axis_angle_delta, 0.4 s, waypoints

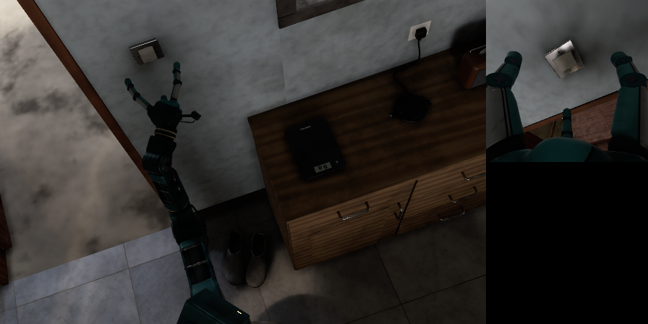R 777 -51 1339, 100 0 -3, -1 87 -50, 148, tips 0 -84 153, 71 41 153, -71 41 153. Camera -188 -184 2588, 45 -2 -89, -30 -95 -13

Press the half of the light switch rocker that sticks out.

position: -2.1 -0.1 -0.8; rotation: -0.13 0.95 0.27 0.2; thumb: 0.0 -0.1 0.0; index: 0.2 0.1 -0.1; middle: -0.2 0.1 -0.1
